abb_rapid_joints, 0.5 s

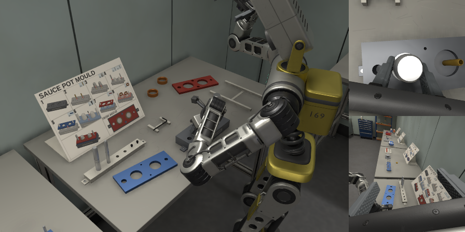R joints 74 35 7 132 -85 95 5, 313 -148 542, 56 82 -16, 79 -46 40, 110. L joints 49 28 -78 126 -148 84 51, 357 -6 61, 40 -31 -86, -62 -79 0, 46. Torso joints 468. Base. Camera 76 1055 944, 28 -75 -60, -94 -35 1
T_ROB_R: MoveAbsJ [73.8,35.3,7.2,131.6,-85.3,95.4,4.5], vmax, fine, tool0;
T_ROB_R: g_MoveTo 110.0;
T_ROB_L: MoveAbsJ [49.3,27.6,-77.9,125.8,-147.8,83.9,50.6], vmax, fine, tool0;
T_ROB_L: g_MoveTo 45.8;
Set_torso [468.1];
Set_base [0.0,0.0,0.0];

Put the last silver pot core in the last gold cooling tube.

T_ROB_R: MoveAbsJ [54.1,43.3,15.2,139.3,-80.9,96.3,7.9], vmax, fine, tool0;
T_ROB_R: g_MoveTo 99.0;
T_ROB_L: MoveAbsJ [53.2,26.4,-74.0,129.2,-142.2,89.8,52.0], vmax, fine, tool0;
T_ROB_L: g_MoveTo 59.8;
